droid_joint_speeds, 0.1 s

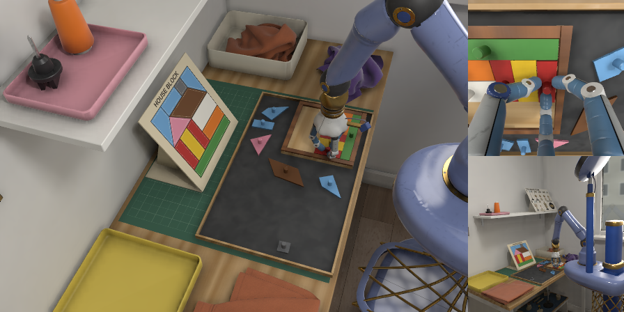R joints -7 37 -13 123 20 22 -92, 436 -23 38, 0 0 -100, 33 94 0, 18, tips 0 -16 146, 15 9 146, -15 8 146. Torso joints 528. Base. Camera 134 822 1092, 38 -51 -77, -85 -52 -8

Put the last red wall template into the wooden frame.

[-0.04, -0.09, -0.04, 0.02, -0.04, 0.07, 0.04, 0.85, 0.000, 0.000, 0.000, 0.000, 0.000, 0.000, 0.000, 0.000, 0.000, 0.000, 0.000, 0.000, 0.00]
